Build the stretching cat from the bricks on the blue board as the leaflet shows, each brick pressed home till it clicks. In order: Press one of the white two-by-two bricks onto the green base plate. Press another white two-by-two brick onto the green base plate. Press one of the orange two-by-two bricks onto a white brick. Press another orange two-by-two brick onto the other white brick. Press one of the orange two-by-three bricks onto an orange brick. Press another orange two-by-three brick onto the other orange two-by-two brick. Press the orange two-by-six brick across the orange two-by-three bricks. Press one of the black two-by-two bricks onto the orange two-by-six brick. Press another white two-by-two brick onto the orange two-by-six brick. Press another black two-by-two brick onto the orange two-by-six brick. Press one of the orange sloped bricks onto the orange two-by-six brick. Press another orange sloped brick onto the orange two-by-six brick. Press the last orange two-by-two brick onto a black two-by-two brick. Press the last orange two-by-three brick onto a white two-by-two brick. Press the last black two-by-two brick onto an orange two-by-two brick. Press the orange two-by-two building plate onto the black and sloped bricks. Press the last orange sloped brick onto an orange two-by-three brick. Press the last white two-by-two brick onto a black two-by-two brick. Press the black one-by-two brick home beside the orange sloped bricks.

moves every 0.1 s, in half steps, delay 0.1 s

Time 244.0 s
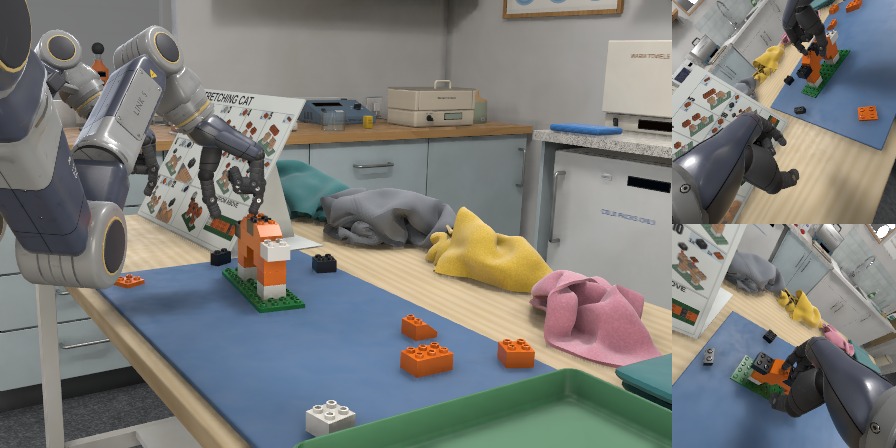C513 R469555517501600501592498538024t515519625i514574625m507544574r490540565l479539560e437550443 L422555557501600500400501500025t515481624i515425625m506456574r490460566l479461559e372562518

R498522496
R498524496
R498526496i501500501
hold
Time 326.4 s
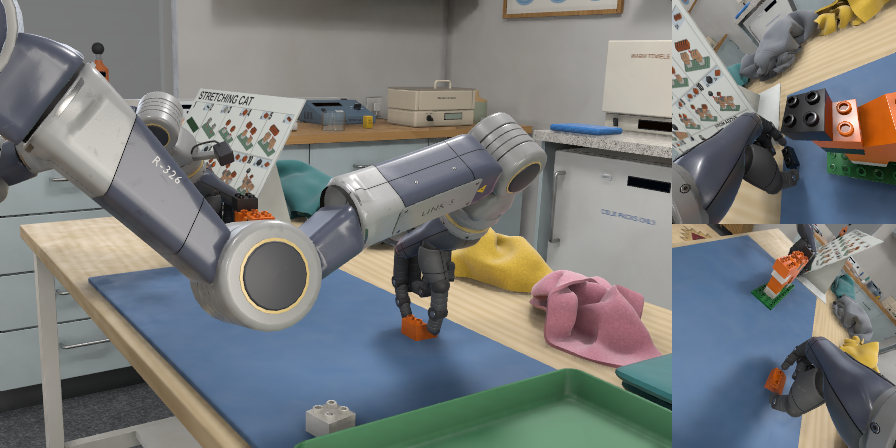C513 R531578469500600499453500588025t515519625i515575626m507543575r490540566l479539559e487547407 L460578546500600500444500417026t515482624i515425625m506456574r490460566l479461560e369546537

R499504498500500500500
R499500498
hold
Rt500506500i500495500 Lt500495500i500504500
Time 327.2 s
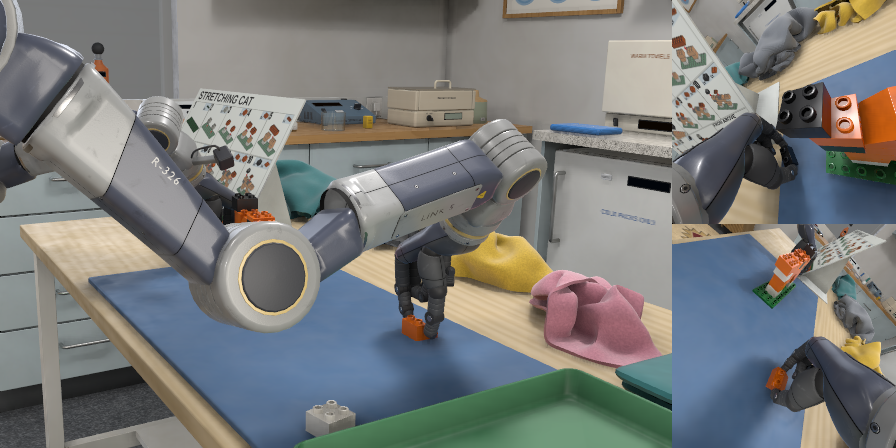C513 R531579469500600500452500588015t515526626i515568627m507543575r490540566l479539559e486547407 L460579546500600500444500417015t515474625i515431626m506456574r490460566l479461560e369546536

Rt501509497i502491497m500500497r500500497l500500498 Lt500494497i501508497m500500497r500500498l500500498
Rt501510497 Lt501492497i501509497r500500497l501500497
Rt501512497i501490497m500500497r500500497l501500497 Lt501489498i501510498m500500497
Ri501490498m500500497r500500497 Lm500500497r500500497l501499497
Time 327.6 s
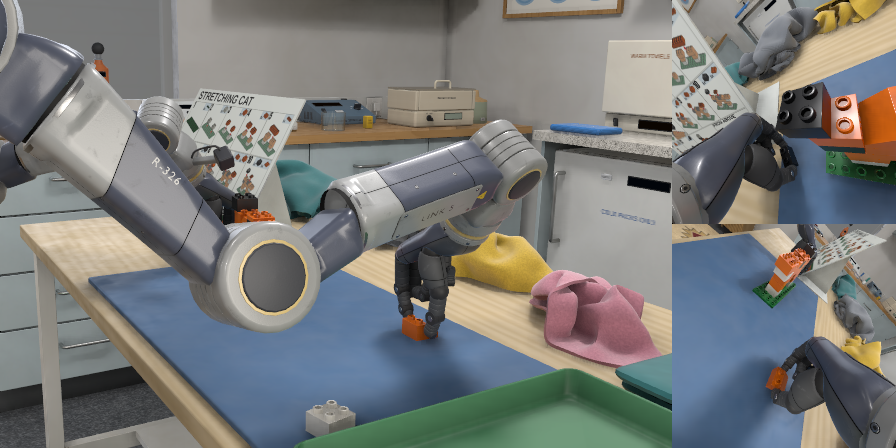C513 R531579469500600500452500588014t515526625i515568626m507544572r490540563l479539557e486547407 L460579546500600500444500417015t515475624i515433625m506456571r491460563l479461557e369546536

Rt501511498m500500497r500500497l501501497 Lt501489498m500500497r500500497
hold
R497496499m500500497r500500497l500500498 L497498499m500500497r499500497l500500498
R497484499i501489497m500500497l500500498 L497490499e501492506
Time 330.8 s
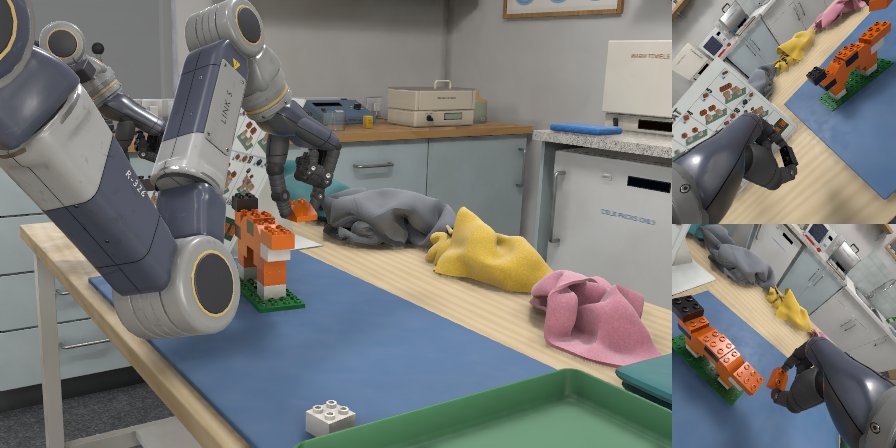C513 R493548489500600500581500558015t514526625i515568625m507545563r490543556l478542550e467555422 L429550551501600500404500472015t515474625i515432626m507455562r490457556l478458551e336532530

R479500516500530500500 L484490509500516500500
R483500512500524500500 L484488509500516500500
R486502508502518499500 L484486507500516500500
R485510507500510500500 L484488507500516500500e495488502
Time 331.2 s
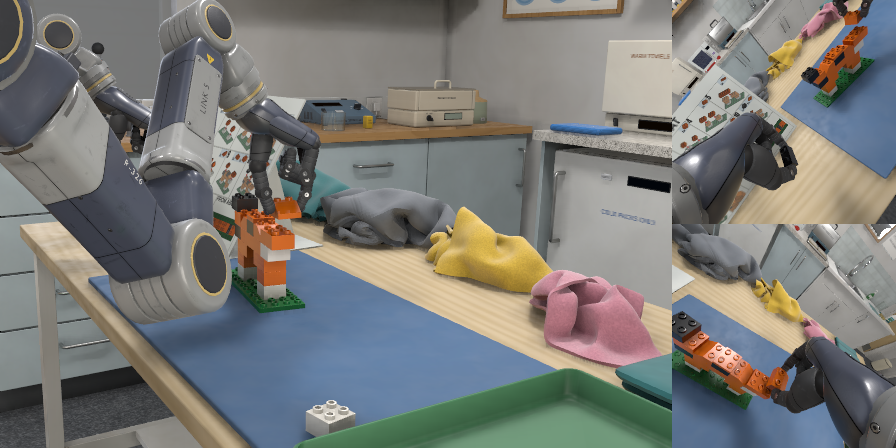C513 R488548493501600500591499540015t514526625i515568625m507545563r490543556l478542550e465553428 L426548554501600499401500484015t514474625i515432626m507455562r490457556l478458551e334531529

R485516507 L484490509500516500500
R492514501 L488492508502514499500
R499510498 L492492506502512499500
R501506497 L493494503500508500500
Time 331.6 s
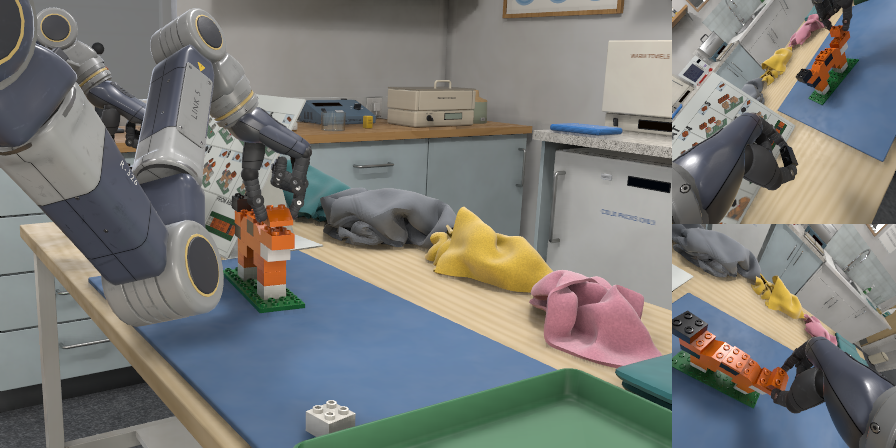C513 R486551495501600500593499538015t514526625i515568625m507545563r490543556l478542550e463554428 L423546556501600500400501496015t514474625i515432626m507455562r490457556l478458551e334529530

R498504496 L496496500500506500500
hold
hold
hold
hold
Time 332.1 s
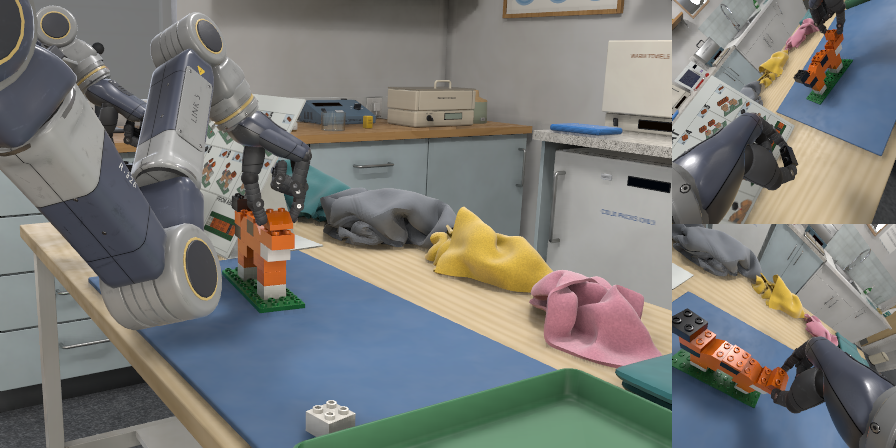C513 R486552494501600500593499538015t514526625i515568625m507545563r490543556l478542550e463554428 L422546557501600500400501500015t514474625i515432626m507455562r490457556l478458551e334529530

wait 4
R500498496
hold
hold
hold
R503500497
R505500496
R503500497502498499500
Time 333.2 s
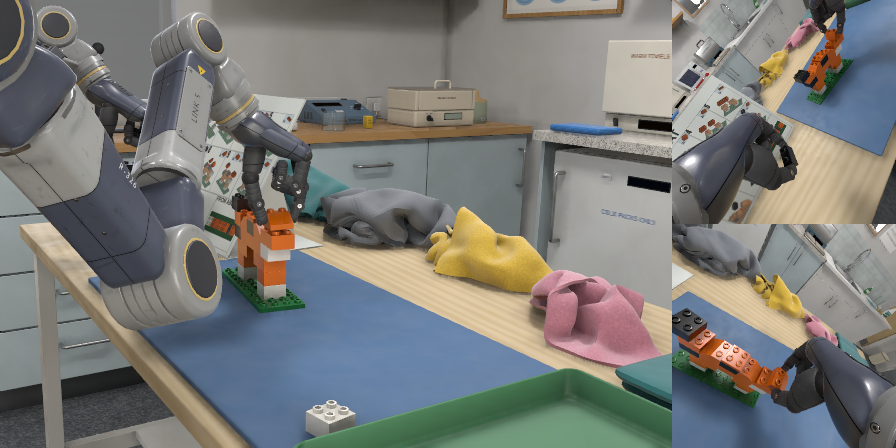C513 R486552494501600500593499538015t514526625i515568625m507545563r490543556l478542550e463555428 L422546557501600500400501500015t514474625i515432626m507455562r490457556l478458551e334529530

hold
R498500496500500500500
R498502496
R499504498
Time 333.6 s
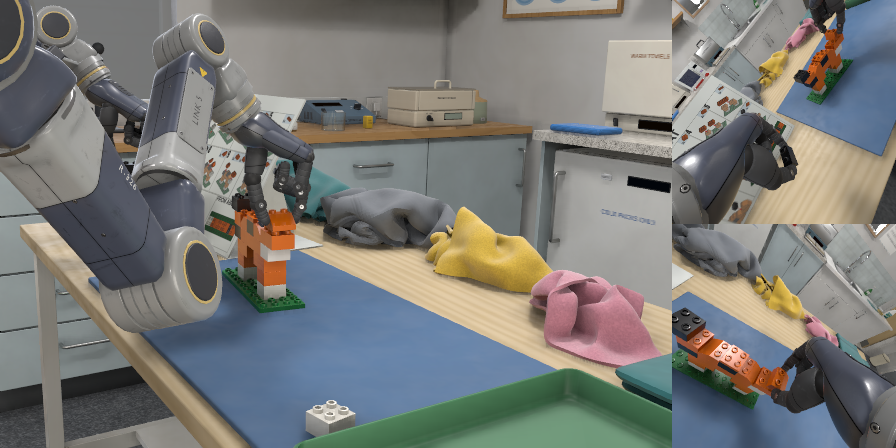C513 R487552494501600500592499539015t514526625i515568625m507545563r490543556l478542550e463555427 L422546557501600500400501500015t514474625i515432626m507455562r490457556l478458551e334529530

hold
R499502498 L499498498
hold
hold
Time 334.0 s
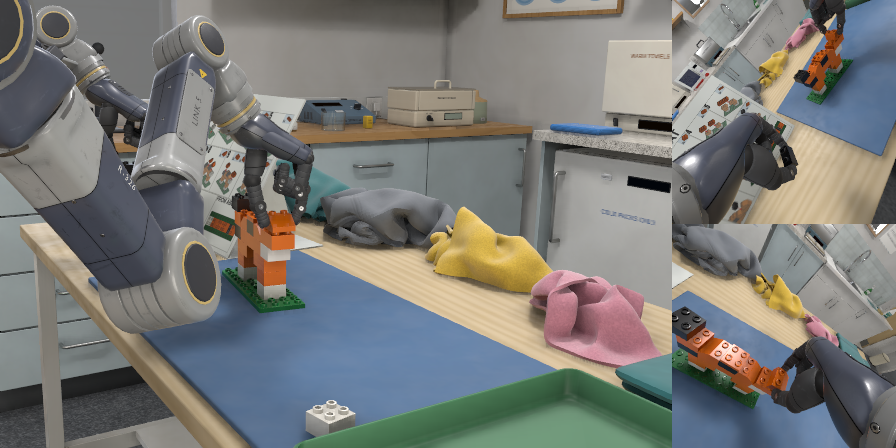C513 R487552494501600500592499539015t514526625i515568625m507545563r490543556l478542550e463555427 L422546557501600500400501500015t514474625i515432626m507455562r490457556l478458551e334529530

R501500497
R499498498
R499496498
R499496498500502500500
hold
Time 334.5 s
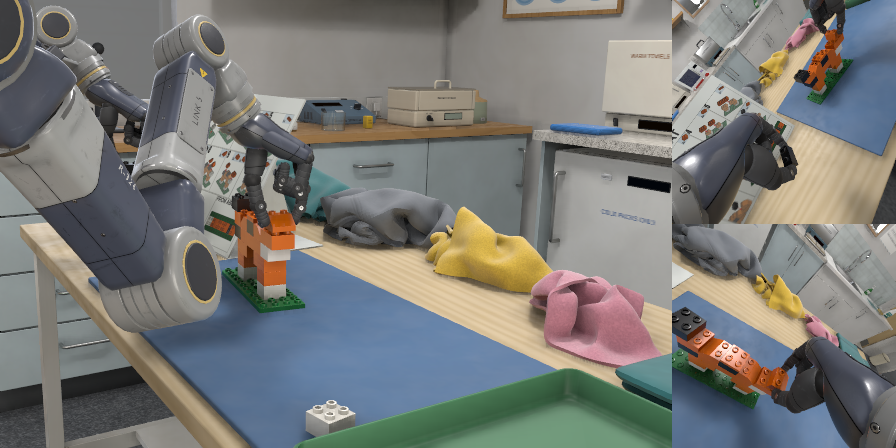C513 R487552494501600500592499539015t514526625i515568625m507545563r490543556l478542550e463555427 L422546557501600500400501500015t514474625i515432626m507455562r490457556l478458551e334529530

hold
R498500496
R499502498
R499502498
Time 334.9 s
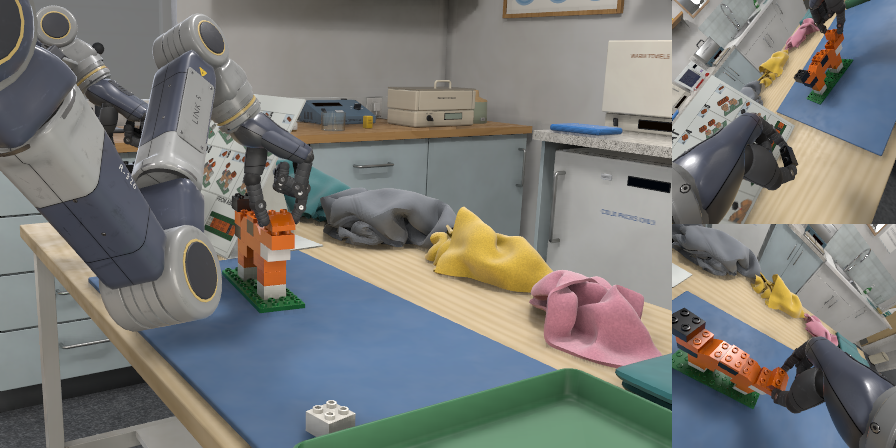C513 R487552494501600500593499538015t514526625i515568625m507545563r490543556l478542550e463555427 L422546557501600500400501500015t514474625i515432626m507455562r490457556l478458551e334529530

R498502496
hold
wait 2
R498500496
R498498495
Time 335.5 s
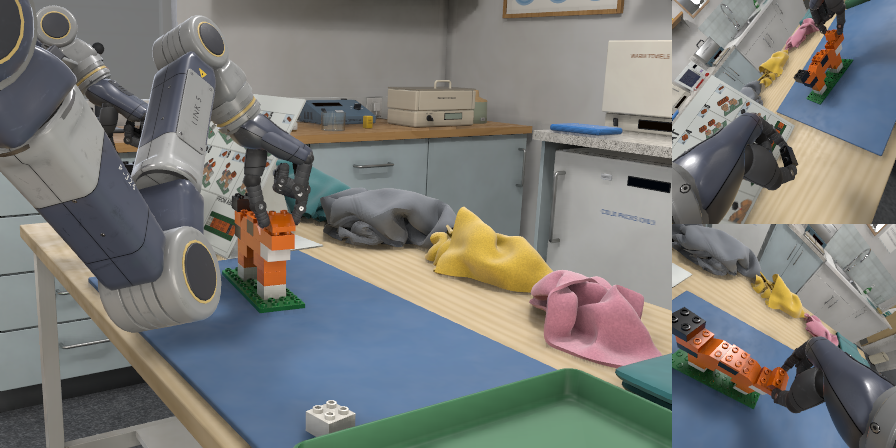C513 R487552494501600500593499538015t514526625i515568625m507545563r490543556l478542550e463555427 L422546557501600500400501500015t514474625i515432626m507455562r490457556l478458551e334529530

hold
hold
hold
hold
R498498496
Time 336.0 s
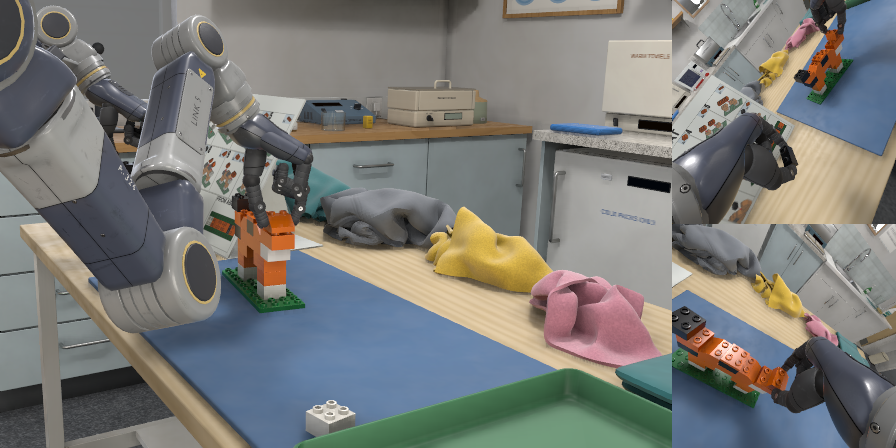C513 R486552494501600500593499538015t514526625i515568625m507545563r490543556l478542550e463555427 L422546557501600500400501500015t514474625i515432626m507455562r490457556l478458551e334529530

R498500496
R500502496
R500502496
R498502496
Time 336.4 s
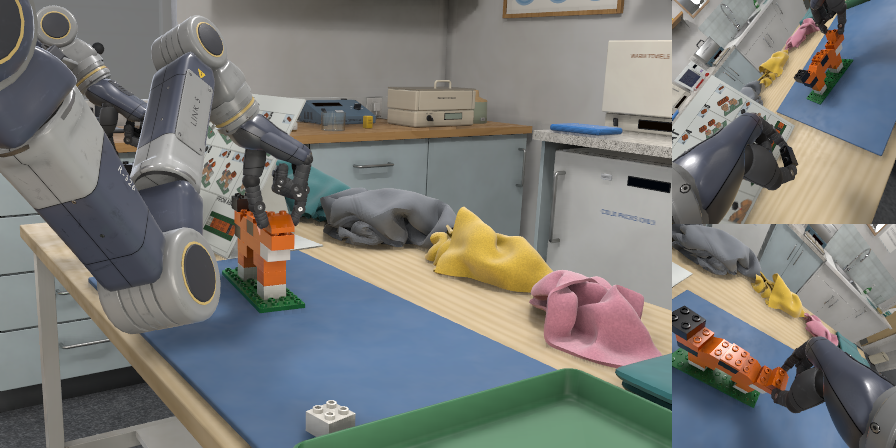C513 R486553494501600500593499538015t514526625i515568625m507545563r490543556l478542550e462555427 L422546557501600500400501500015t514474625i515432626m507455562r490457556l478458551e334529530

hold
hold
hold
R499502498
R497502499
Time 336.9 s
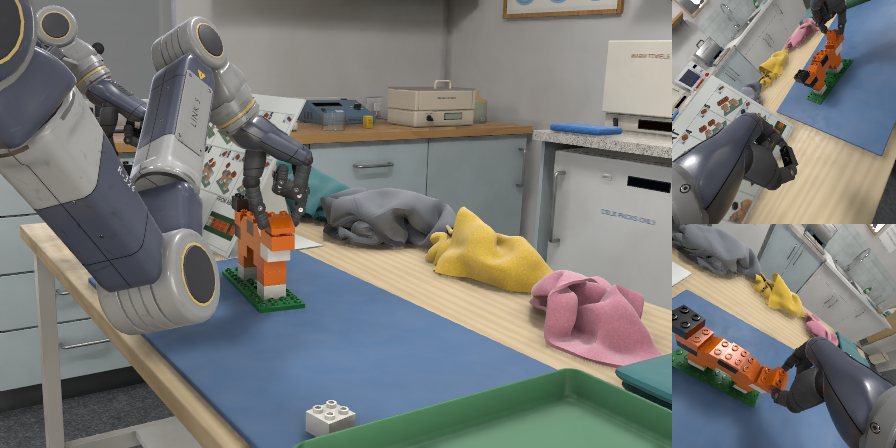C513 R486553494501600500593499538015t514527625i515568625m507545563r490543556l478542550e462555427 L422546557501600500400501500015t514474625i515432626m507455562r490457556l478458551e334529530

R498502501
hold
R498500501
Rt503511497i502490498
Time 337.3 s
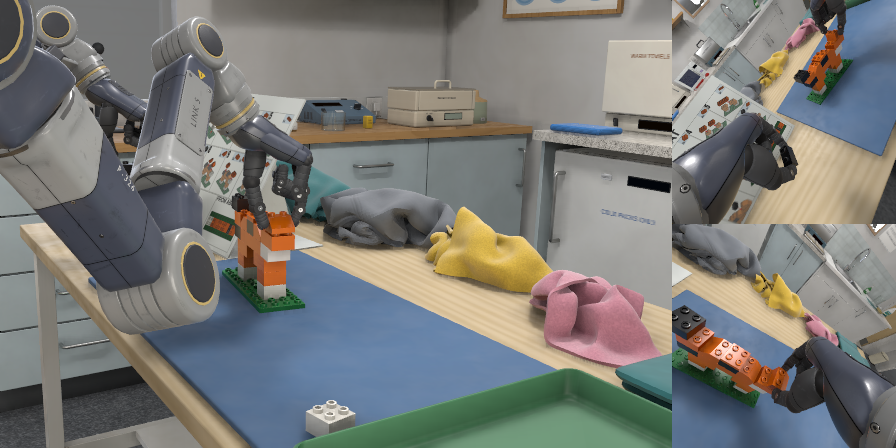C513 R486553494501600500593499538015t514527625i515568625m507545563r490543556l478542550e462555427 L422546557501600500400501500015t514474625i515432626m507455562r490457556l478458551e334529530

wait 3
Rt501505499i501495499
Rt499500500i499500500
Rt500499500i500501500
Rt500497500i500503500
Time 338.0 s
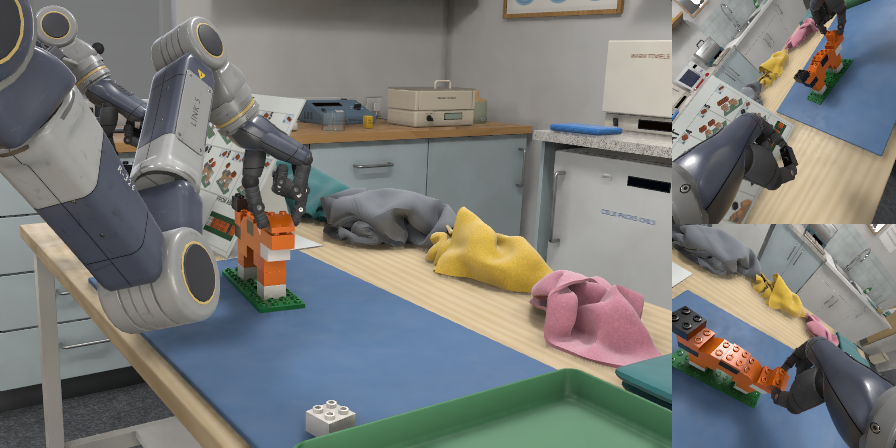C513 R486553494501600500593499538016t514526625i515569626m507545563r490543556l478542550e462555427 L422546557501600500400501500015t514474625i515432626m507455562r490457556l478458551e334529530

Rt501496500i501504500
Rt500494500i500505500m500499503r500499502l500499501
Rt501496500i500502500m500500506r500498506l501498505
Rm500499507r500499504l500499504
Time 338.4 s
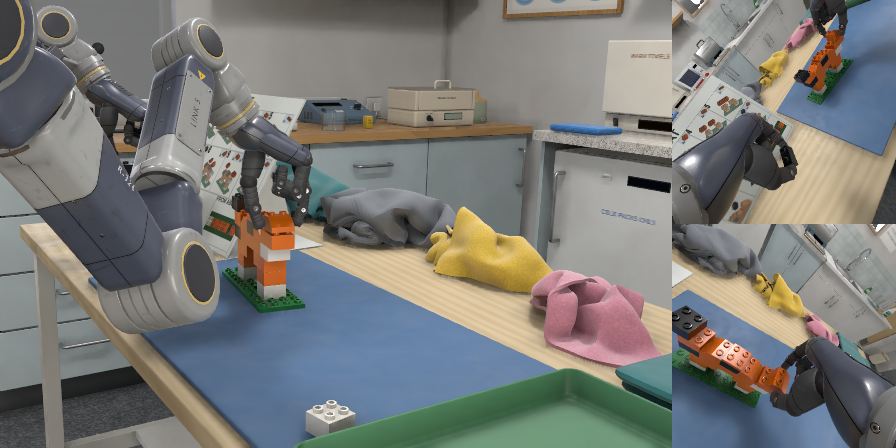C513 R486553494501600500593499538023t514520625i515574626m507544565r490542557l478541551e462555427 L422546557501600500400501500015t514474625i515432626m507455562r490457556l478458551e334529530

Rm499500506r500497504l501499506
Rm499500505r500498504
R501496497l501499503
R500490496m500500502
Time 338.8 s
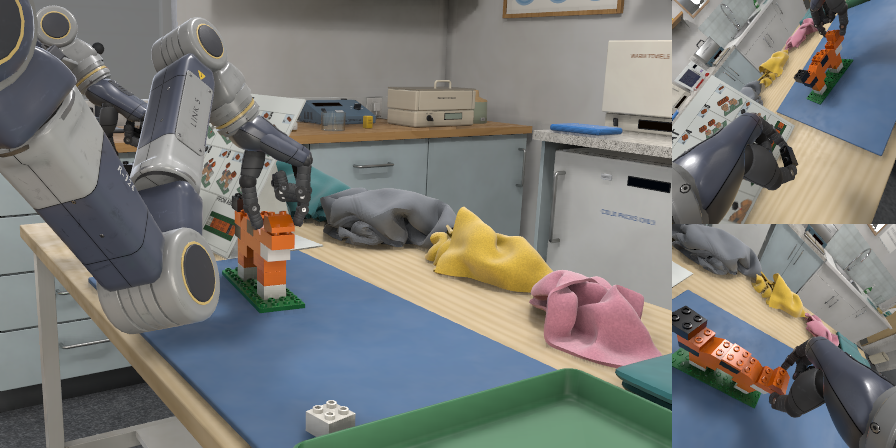C513 R486553494501600500593499538024t515519625i515574626m506544573r490539563l479540558e462555427 L422546557501600500400501500015t514474625i515432626m507455562r490457556l478458551e334529530

R500482496r500501502l500500501
R501476497l500500501
R495476494
R486482484e490502507
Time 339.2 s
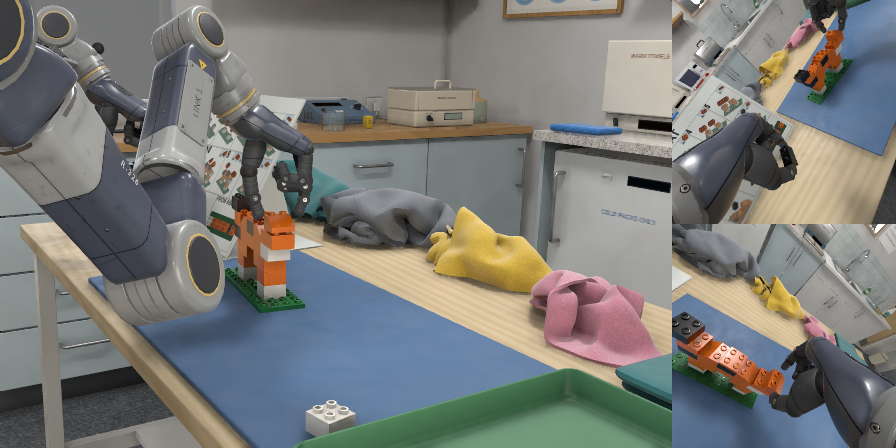C513 R487550494501600500593499538024t515519625i515574626m506543574r490540565l479539559e463554429 L422546557501600500400501500015t514474625i515432626m507455562r490457556l478458551e334529530

R479490479503498501500r500500501e462514508
R481498478501498502500e448520506
R487500480e456514504
R491500484e469508503
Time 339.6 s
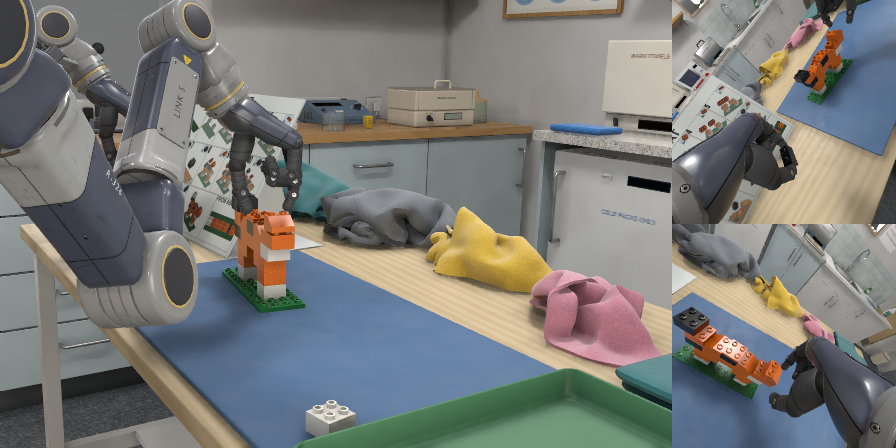C513 R483547490500600501592500539024t515519625i515574626m506543574r490540566l479539559e457556430 L422546557501600500400501500015t514474625i515432626m507455562r490457556l478458551e334529530

R495500489
R498498495
hold
hold
R497502497
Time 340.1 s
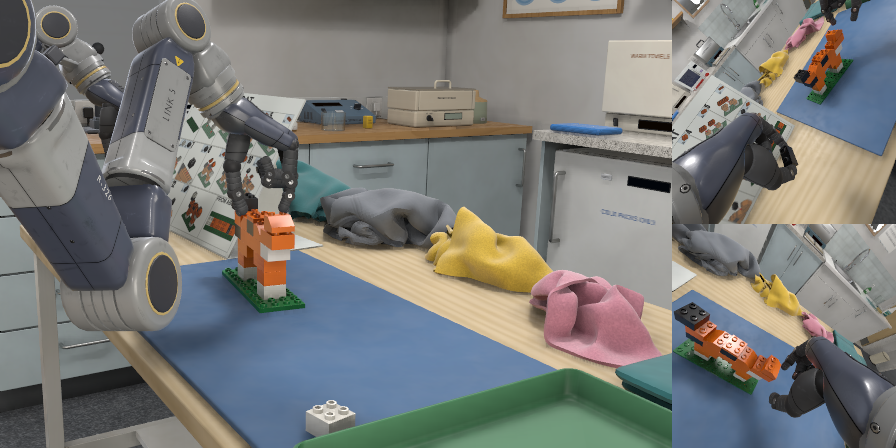C513 R482547488500600501592500539024t515519625i515574626m506543574r490540566l479539559e453557430 L422546557501600500400501500015t514474625i515432626m507455562r490457556l478458551e334529530

R495506498
R497508499
R497508499
R497508499
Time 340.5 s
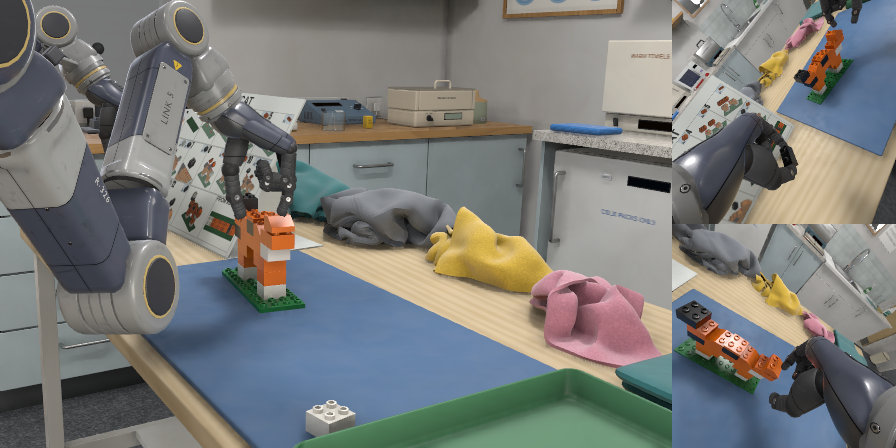C513 R481549489500600501592500538024t515519625i515574626m506543574r490540566l479539559e452558429 L422546557501600500400501500015t514474625i515432626m507455562r490457556l478458551e334529530

R497506499
R497506499
R496504500
R496506502
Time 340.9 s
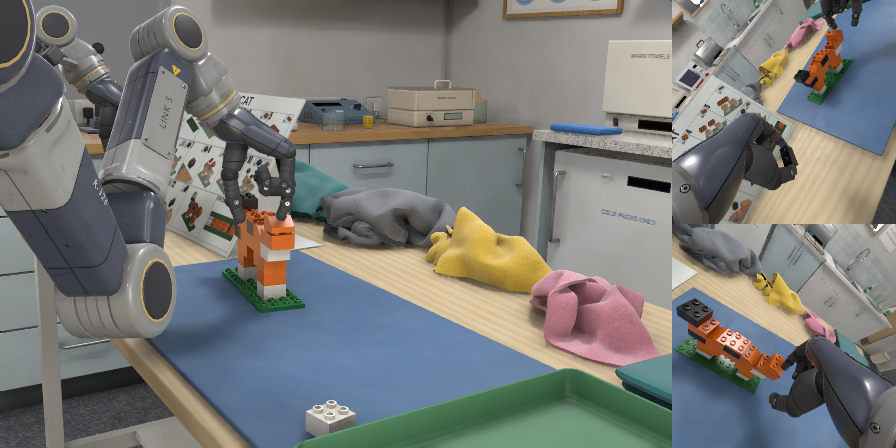C513 R481550489500600501592499538024t515519625i515574626m506543574r490540566l479539559e452558429 L422546557501600500400501500015t514474625i515432626m507455562r490457556l478458551e334529530

hold
R496506502i501499500
hold
hold
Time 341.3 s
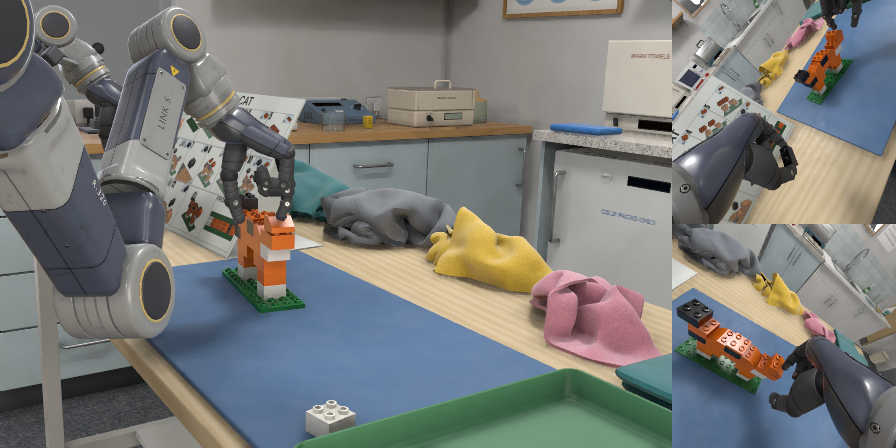C513 R481550489501600501593499538024t515519625i514575625m506543574r490540566l479539559e451558429 L422546557501600500400501500015t514474625i515432626m507455562r490457556l478458551e334529530

R497506499i501498500
hold
Ri502498500
hold
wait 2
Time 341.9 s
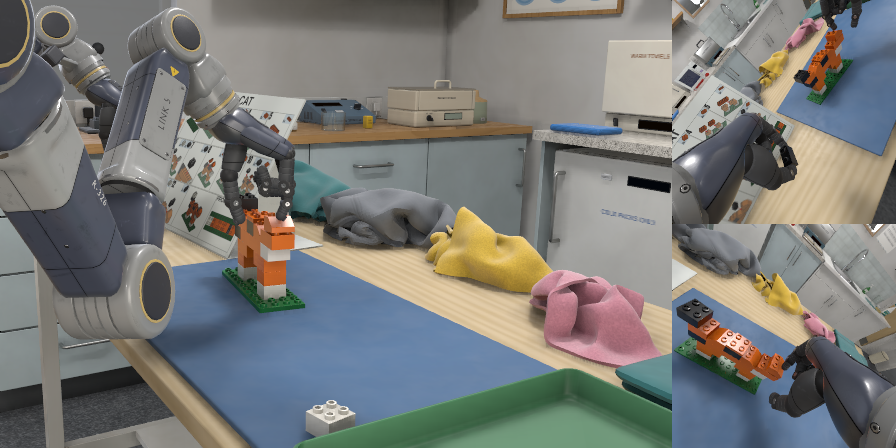C513 R481550489501600501593499538024t515519625i515574625m506544574r490540566l479539559e451559428 L422546557501600500400501500015t514474625i515432626m507455562r490457556l478458551e334529530

hold
R496508502
R498510501
R497512499
Ri502498501
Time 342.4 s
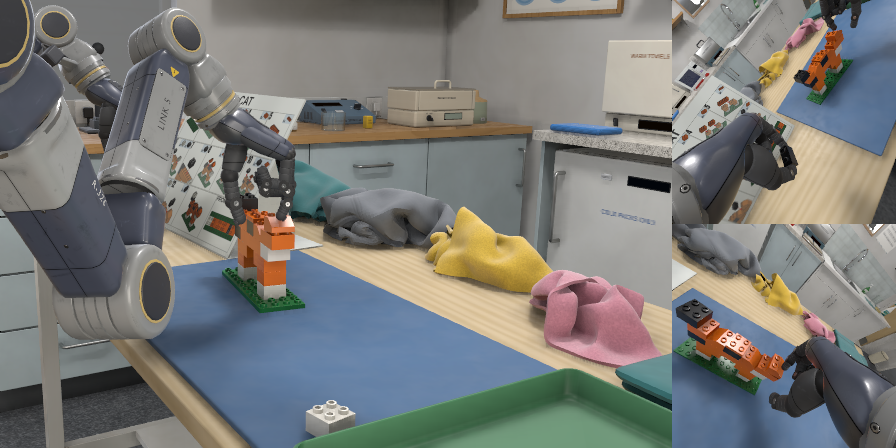C513 R481551489501600501593498538024t515519625i515574625m506544574r490540566l479539559e451559428 L422546557501600500400501500015t514474625i515432626m507455562r490457556l478458551e334529530

hold
hold
hold
Ri501499500
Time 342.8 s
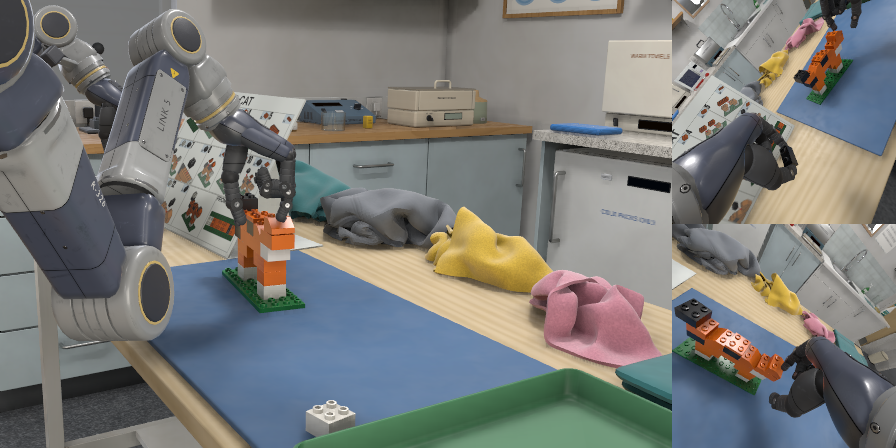C513 R481551489501600501593498538024t515519625i515573625m506544574r490540566l479539559e451559428 L422546557501600500400501500015t514474625i515432626m507455562r490457556l478458551e334529530

Ri501500500
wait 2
R496510500
R496512502
R496514500
R496514500i502501501
hold
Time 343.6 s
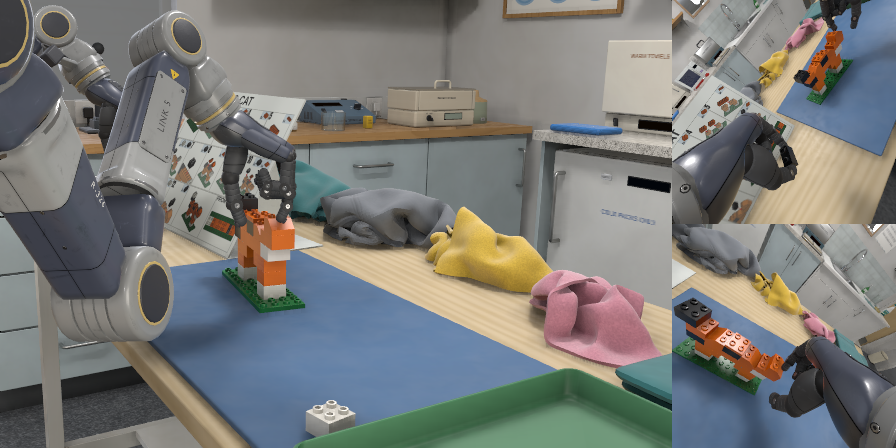C513 R481551489501600501593498537024t515519625i515573625m506544574r490540566l479539559e451559428 L422546557501600500400501500015t514474625i515432626m507455562r490457556l478458551e334529530

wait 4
Ri502502500
hold
hold
hold
R497508499
R497504499i502502501
R497502499
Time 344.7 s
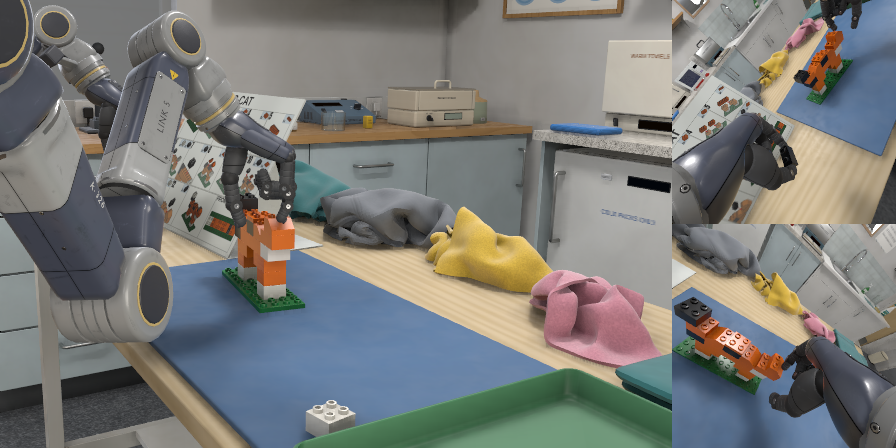C513 R481551489501600501593498538024t515519625i515574625m506544574r490540566l479539559e451559428 L422546557501600500400501500015t514474625i515432626m507455562r490457556l478458551e334529530

R498498496
R501490488
R507482477
R512484458500496500500i499499500e493506494
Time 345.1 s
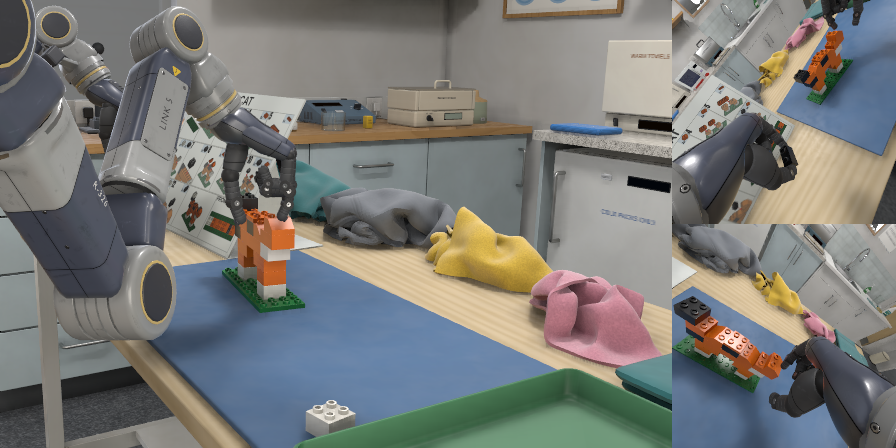C513 R482550488500600501592500538025t515519625i517575626m506544574r490540566l479539559e452559428 L422546557501600500400501500015t514474625i515432626m507455562r490457556l478458551e334529530

R517490440500494500500i498499500e478514486
R517502426500492500500
R519510419500490500500
R520516417500490500500
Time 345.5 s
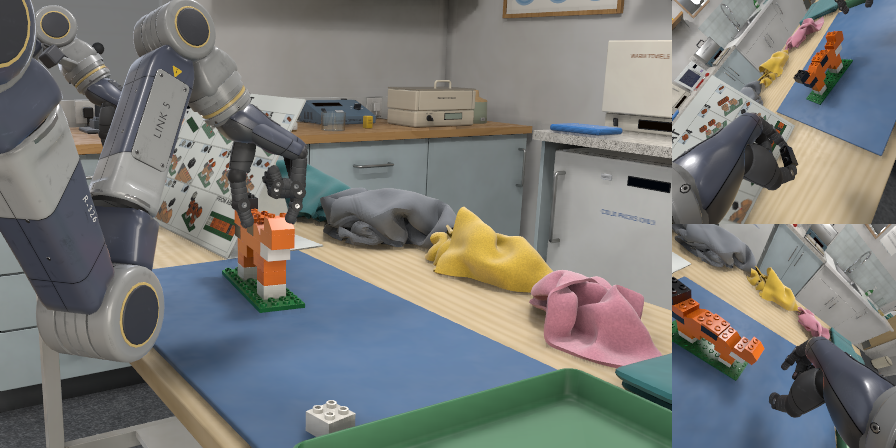C513 R485548476500600501591499542024t515519625i515575626m506544574r490540566l479539559e449562424 L422546557501600500400501500015t514474625i515432626m507455562r490457556l478458551e334529530

R520518417498490501500
R520514417498490501500
R522512418500490500500
R524514417500490500500
